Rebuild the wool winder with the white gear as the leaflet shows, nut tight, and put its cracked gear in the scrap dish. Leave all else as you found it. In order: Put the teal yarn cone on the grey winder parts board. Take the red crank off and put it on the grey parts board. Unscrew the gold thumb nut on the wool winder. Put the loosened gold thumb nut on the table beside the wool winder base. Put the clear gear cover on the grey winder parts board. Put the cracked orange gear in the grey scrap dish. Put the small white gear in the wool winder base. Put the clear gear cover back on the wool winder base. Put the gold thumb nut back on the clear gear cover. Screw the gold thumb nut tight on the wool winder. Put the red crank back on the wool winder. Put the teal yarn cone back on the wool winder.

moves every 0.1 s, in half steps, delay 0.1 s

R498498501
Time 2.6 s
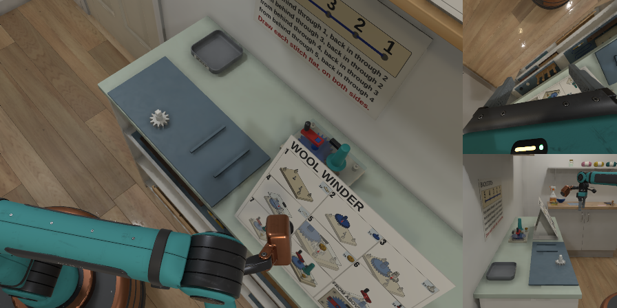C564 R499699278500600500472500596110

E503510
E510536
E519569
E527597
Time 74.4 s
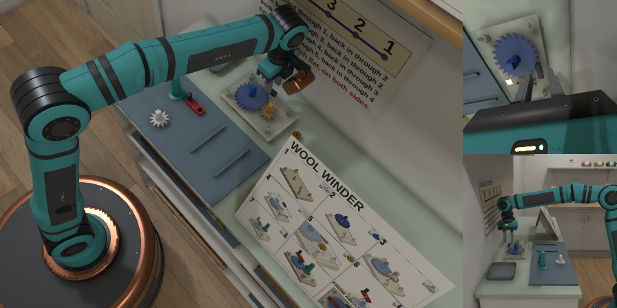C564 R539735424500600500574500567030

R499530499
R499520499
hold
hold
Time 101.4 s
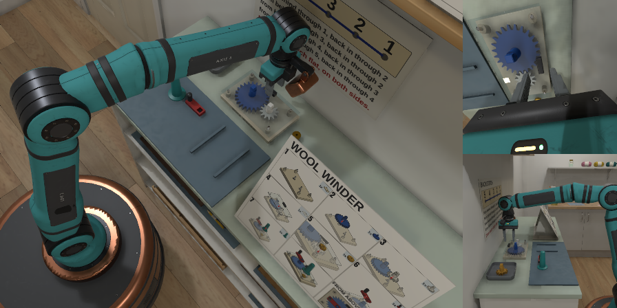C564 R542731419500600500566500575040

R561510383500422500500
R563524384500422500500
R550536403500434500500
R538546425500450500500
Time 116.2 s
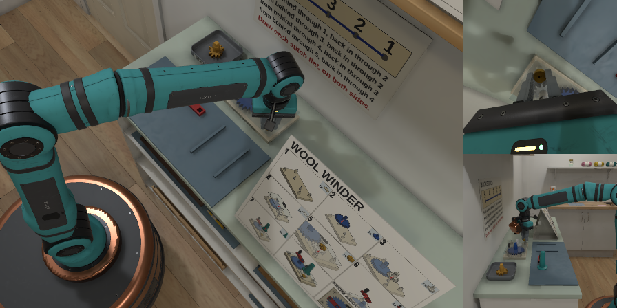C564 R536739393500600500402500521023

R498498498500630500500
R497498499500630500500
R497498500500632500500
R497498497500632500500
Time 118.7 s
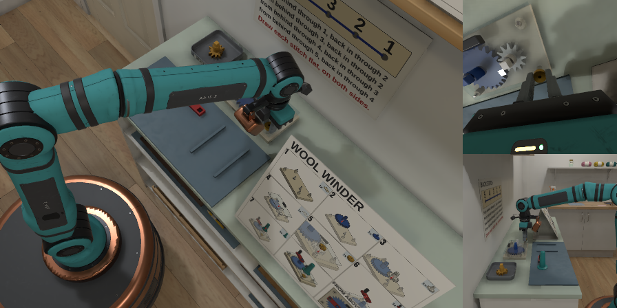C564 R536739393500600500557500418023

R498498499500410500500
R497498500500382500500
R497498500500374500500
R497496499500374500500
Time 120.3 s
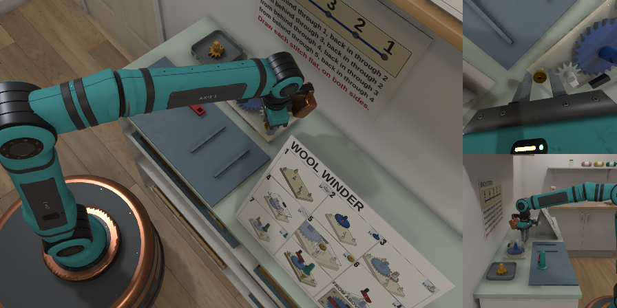C564 R535739393500600500458500591034

R498498499500372500500
R499498499500372500500
R499498498500374500500
R499498498502374499500
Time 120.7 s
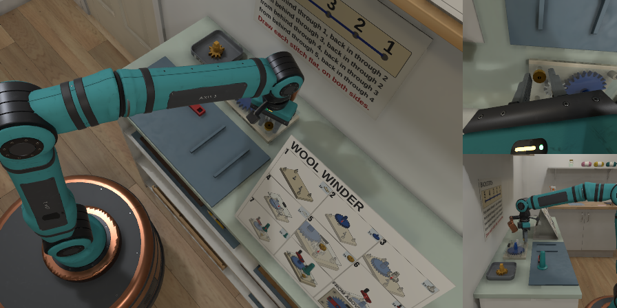C564 R535739393500600500406500533034

R500498498502374500500
R498496500500372500500
R498498500500372500500
R498498499500372500500
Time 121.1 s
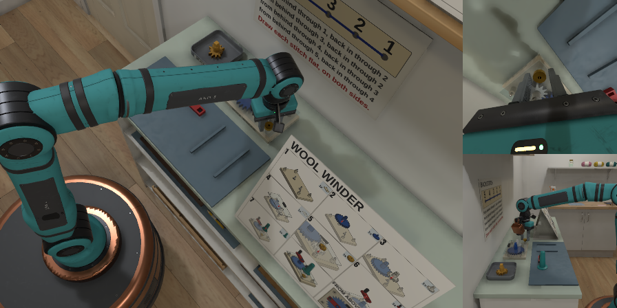C564 R535739393500600500411500455034

R498498499500374500500
R499496499500374500500
R500496500500374500500
R500498500500394500500
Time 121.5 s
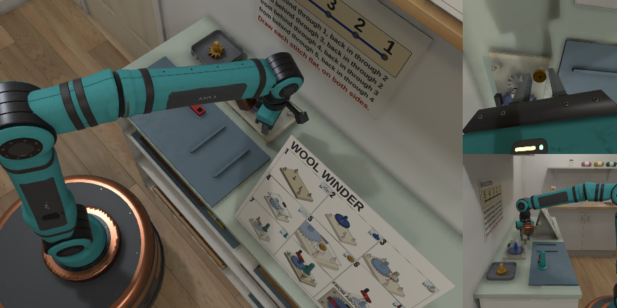C564 R535739393500600501470501405034

R500498500498434500500
R498498498
hold
hold
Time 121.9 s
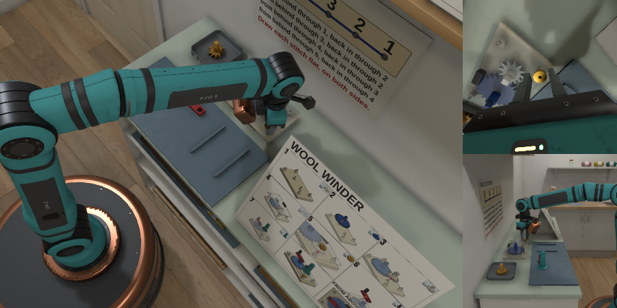C564 R536739393500600500509500400034

hold
R498498500500502500484
hold
hold
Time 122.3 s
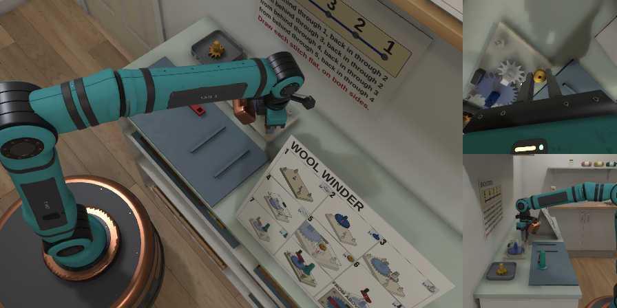C564 R536739393500600500508500400024

hold
R498498500500520500494
R498498500500562500500
R498498500500604500500
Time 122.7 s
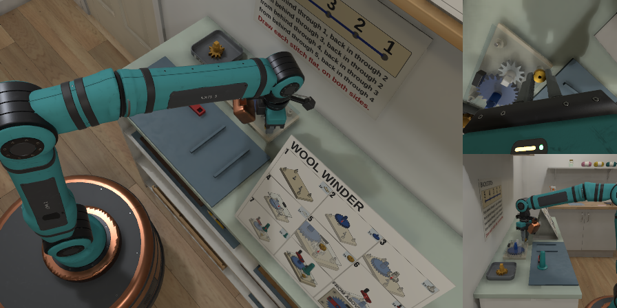C564 R536739393500600500494500400023

R498498500500624500500
R498498500500630500500
R497498499500630500500
R497498500500630500500
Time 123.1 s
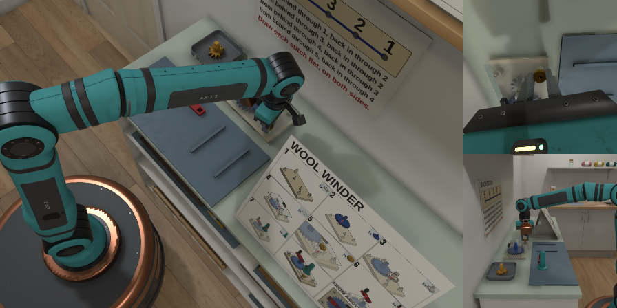C564 R536739393500600500424500435023

R498498499500630500500
R498498499500630500500
R498498499500630500500
R498498500500630500500
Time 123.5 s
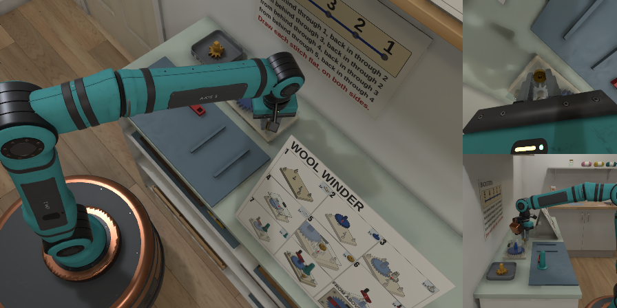C564 R536739393500600500400500501023

R498498498500632500500
R497498499500632500500
R497498499500630500500
R497498500500630500500
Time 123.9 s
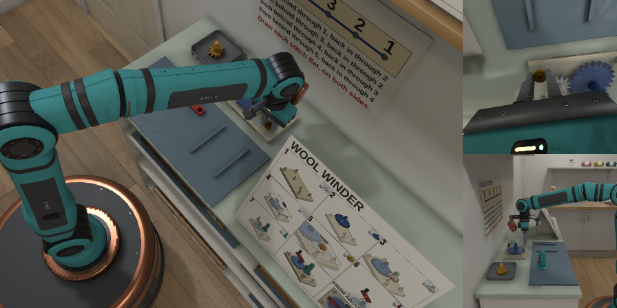C564 R536739393500600500441500581023

R497498498500630500500
R496498498500630500500
R498498500500630500500
R498498500500630500500
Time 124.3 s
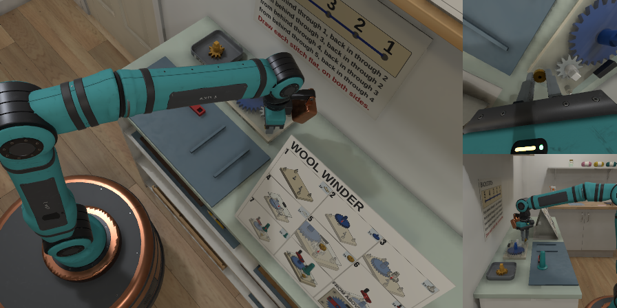C564 R536739393500600500508500600023

R498498498500630500500
R497498499500630500500
R497498499500632500500
R497498500501632501500
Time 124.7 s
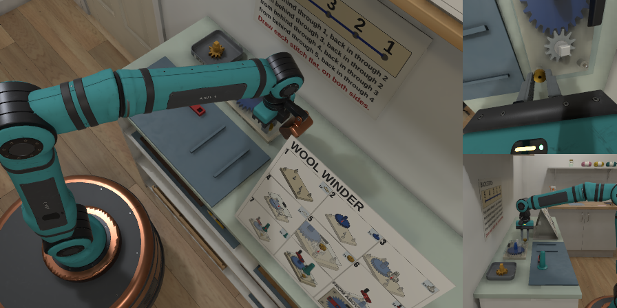C564 R536739393500600500585500553023

R497498501502630501500
R498498499500630500500
R498498500500630502500
R498498500500630502500
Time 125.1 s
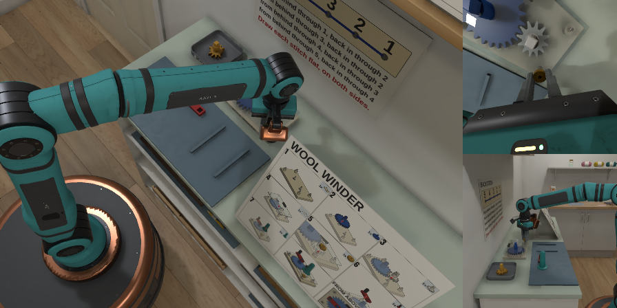C564 R536739393500600500599500484023

R498498499501630502500
R497498499501610502500
R497498500501568502500
hold
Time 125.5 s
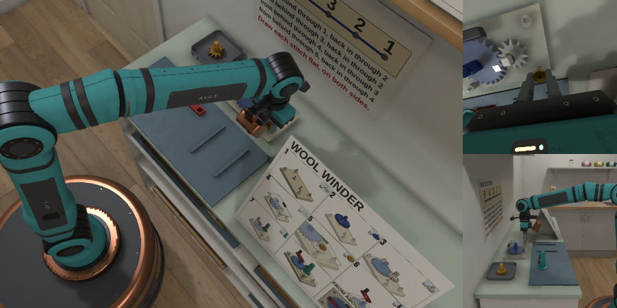C564 R536739393500600500559500419023

hold
hold
R498498499500496500515
R498498499500488500511
R498498499500450500500
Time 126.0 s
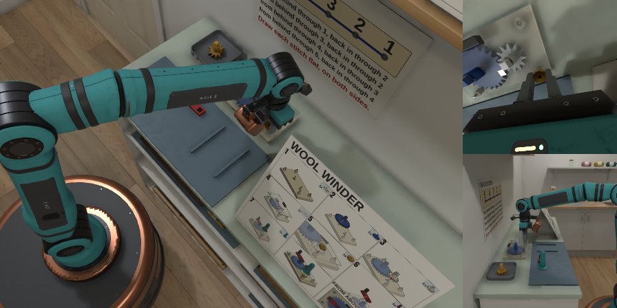C564 R536739393500600500558500418033

R498496499502410501500
R498496499502382501500
R497498500500376500500
R498498501499374498500
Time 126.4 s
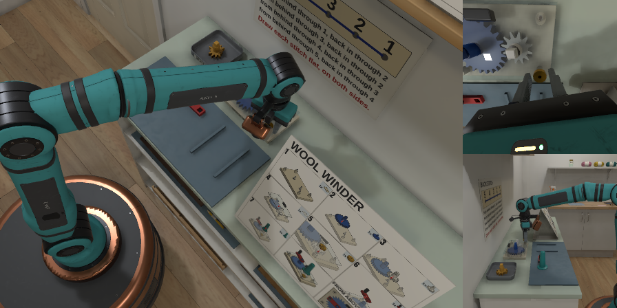C564 R536739393499600500592501461034

R498498501499374498500
R498496500500372500500
R498498498500372500500
R498498499500372500500
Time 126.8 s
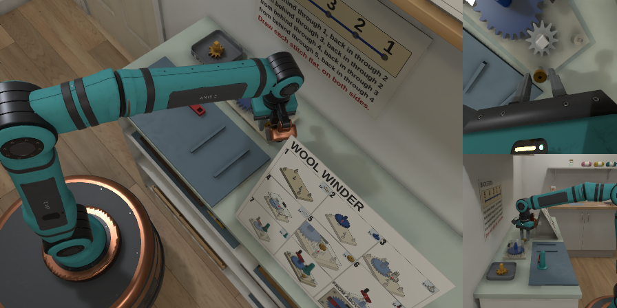C564 R535739394500600500592500538034

R498498499501374498500
R498496499501374498500
R499498498500374500500
R499498498500372500500
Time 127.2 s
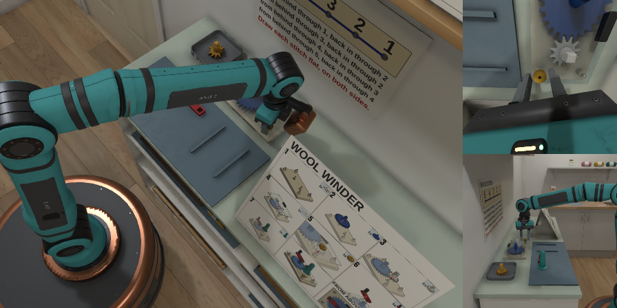C564 R535739393500600500537500593034

R498498501500372500500
R498498498502372500500
R498498500500374500500
R499498497500374500500
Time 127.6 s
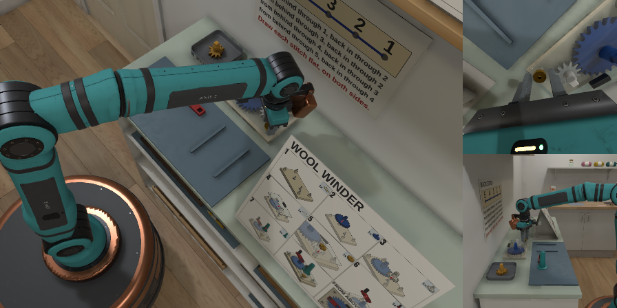C564 R535739393500600500458500591034

R498498499500374500500
R499496499500374500500
R497496500500374500500
R498498501500372500500
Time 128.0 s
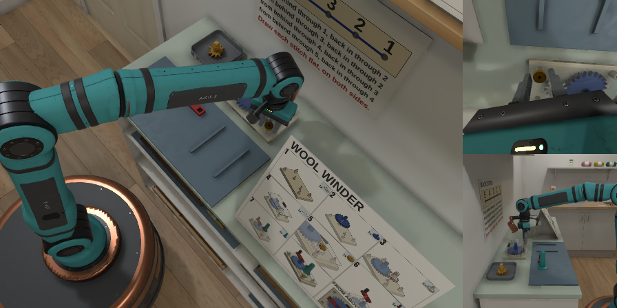C564 R535739393500600500406500534034

R498498500500372502500
R500498498500372502500
R500498498500374500500
R498498499500374500500
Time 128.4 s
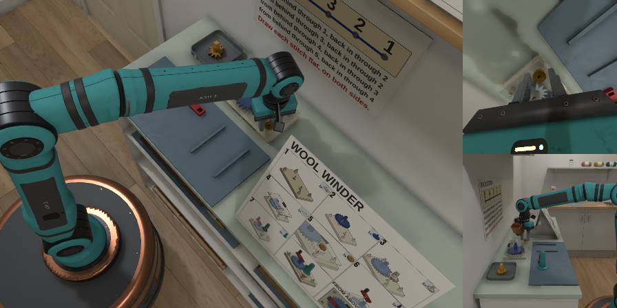C564 R536739393500600500411500455034

R497498501500374500500
R497498500500372500500
R499498498500372500500
R499496498500394500500
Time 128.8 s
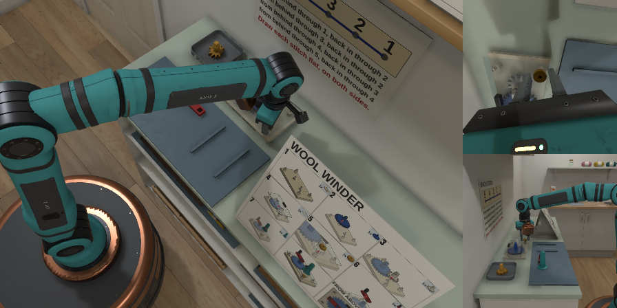C564 R536740393500600500460500408034

R500496498500436500500
hold
hold
R498498500500500500500
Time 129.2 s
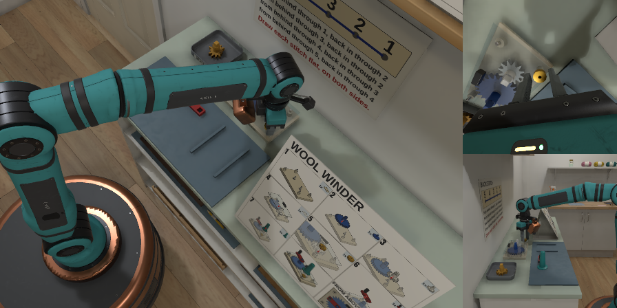C564 R536739393500600500508500400034

hold
R498498500500500500484
hold
hold
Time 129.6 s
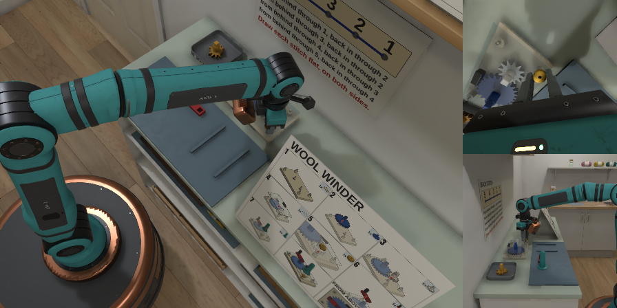C564 R536739393500600500508500400025

hold
R498498500500520500492
R498498500500564500500
R498498500500604500500
R498498500500624500500
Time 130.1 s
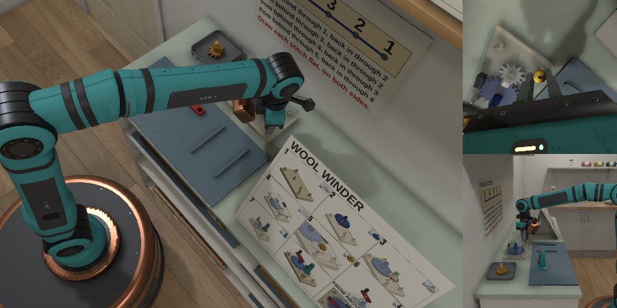C564 R536739393500600500485500401024

R498498499500630500500
R497498499500630500500
R497498500500630500500
R498498499500630500500
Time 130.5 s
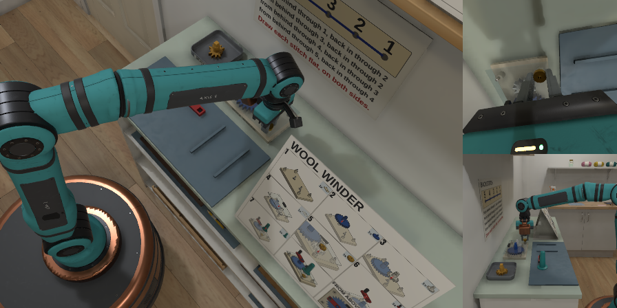C564 R536739393500600500418500443024

R498498499500630500500
R498498499500630500500
R498498500500630500500
R498498498500630500500
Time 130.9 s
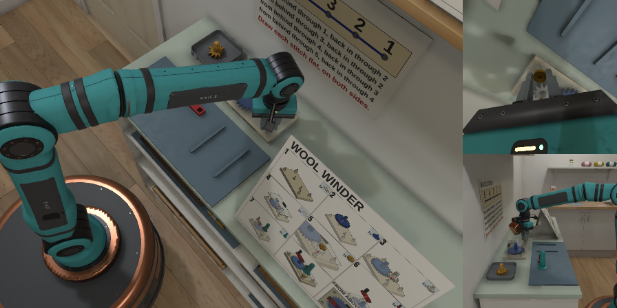C564 R535740393500600500402500521024

R497498499500630500500
R497498499500630500500
R497498500500630500500
R497498500500630500500
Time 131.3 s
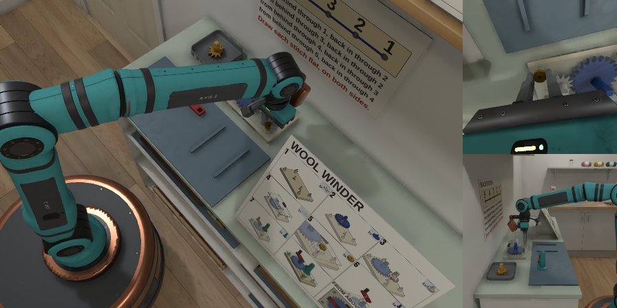C564 R535740393500600500449500586024

R496498498500630500500
R496498499500632500500
R498498498500632500500
R498498498500630500500
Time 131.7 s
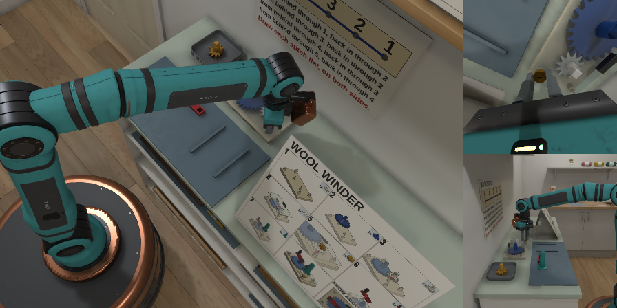C564 R535740393500600500528500596024

R497498499500630500500
R497498499500630500500
R497498500500630500500
R497498501500630500500
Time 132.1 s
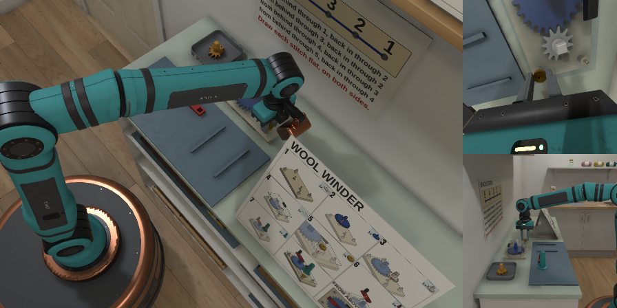C564 R536740393500600500590500544024

R498498499500630500500
R498498500500630500500
R498498500500630500500
R498498499500630500500
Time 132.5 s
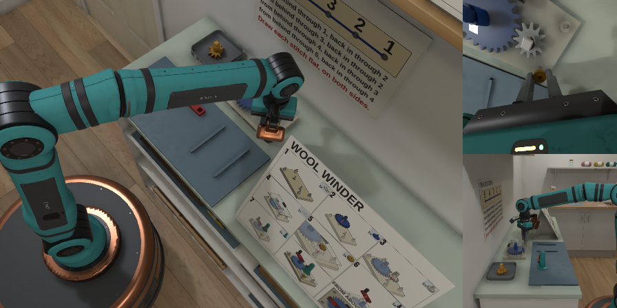C564 R536740393500600500597500475024

R497498499500610500500
R497498500500568500500
hold
hold
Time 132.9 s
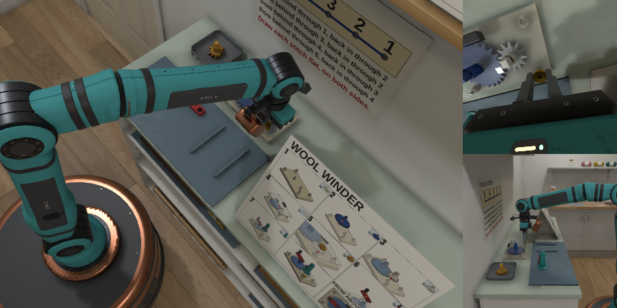C564 R536740393500600500557500418024

hold
R498498499500496500515
R498498499500486500510
R498498499500448500500
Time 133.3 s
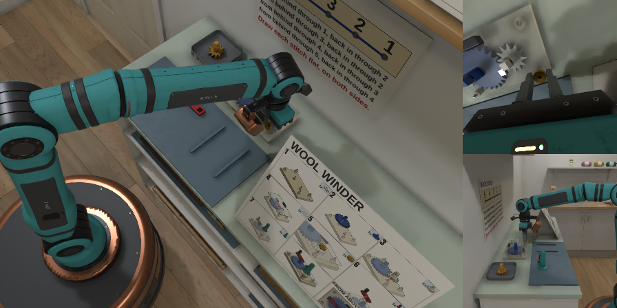C564 R536740393500600500558500418039

R498498499500408500500
R498498499500380500500
R500498500500370500500
R498498501500368500500
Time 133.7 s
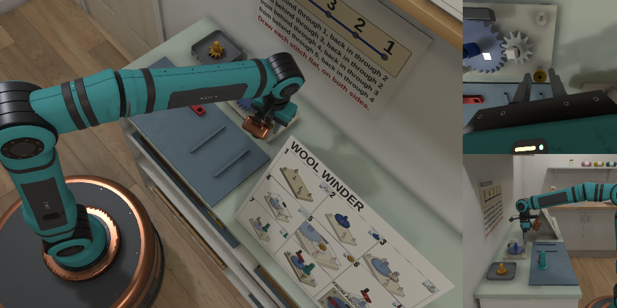C564 R536740393500600500588500453034

R498498501502368499500
R498496498502370500500
R498496498500370498500
R498496499501370498500
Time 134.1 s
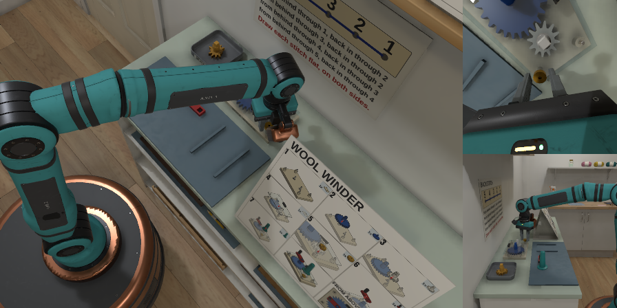C564 R536740394499600500591501542034

R498498499501368498500
R499498499500368500500
R499498498500368500500
R497498499500370500500
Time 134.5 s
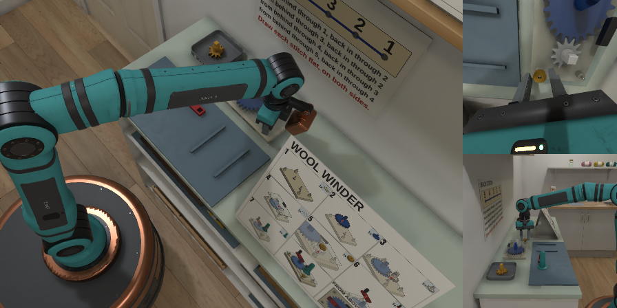C564 R535740393500600500530500595034

R498498500502370500500
R498498500502370498500
R498496500500368498500
R498496499500368500500
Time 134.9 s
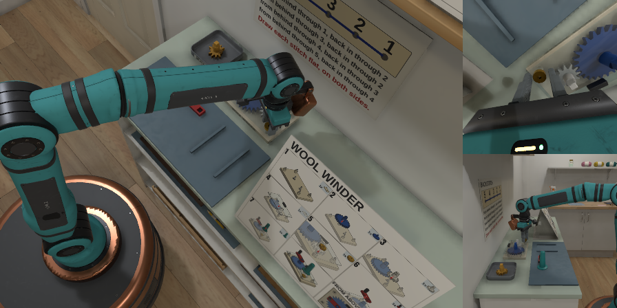C564 R535740393500600500450500587034

R498496499500368500500
R499498499500370500500
R499498498500370500500
R497498499500370500500
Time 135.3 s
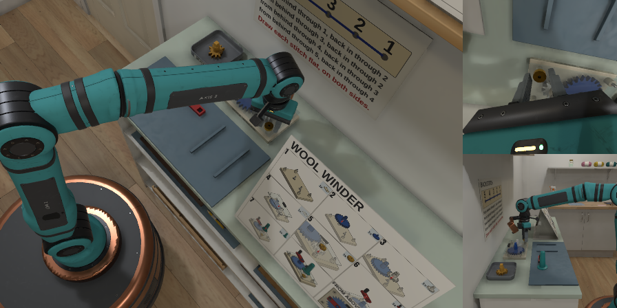C564 R535740393500600500402500522034

R498498498500370500500
R498498498500368500500
R498498499500368500500
R500498500500372500500
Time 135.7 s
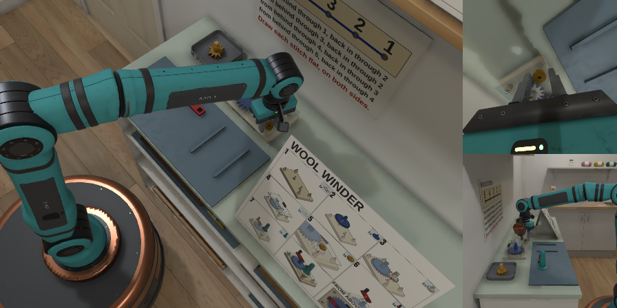C564 R535740393500600500418500443034

R500498500500406500500
hold
R497498499500486500500
hold
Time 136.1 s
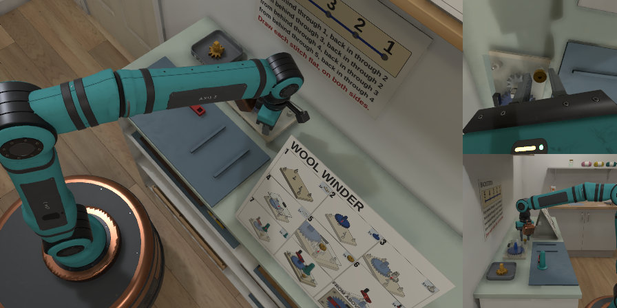C564 R536740393500600500457500410034

hold
R499498498500500500476
hold
hold
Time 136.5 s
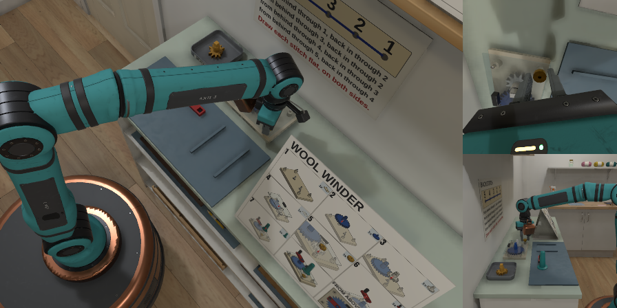C564 R536740393500600500458500409023

hold
R499498498500504500500
R499498498500538500500
R499498498500582500500
R499498498500616500500
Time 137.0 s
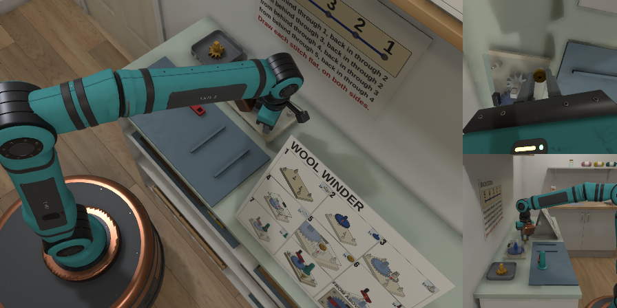C564 R536740393500600500446501416023

R499498498500630500500
R499498499500632500500
R498498499500632500500
R499498497500632500500
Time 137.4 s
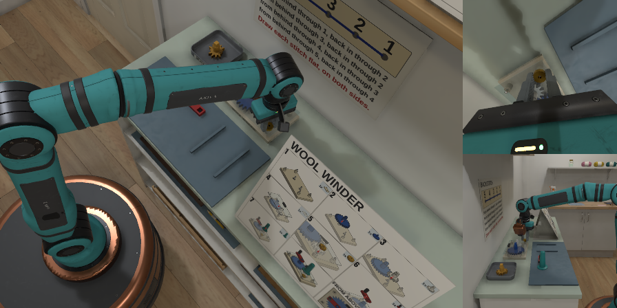C564 R536740393501600500402500480023

R498498498500632500500
R498498498500632500500
R497498499500630500500
R499498498500630500500
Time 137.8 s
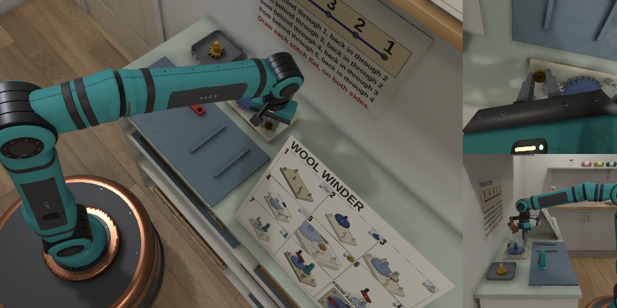C564 R536740393500600500419500559023

R499498499500630500500
R498498499500632500500
R498498499500632500500
R498498498500632500500
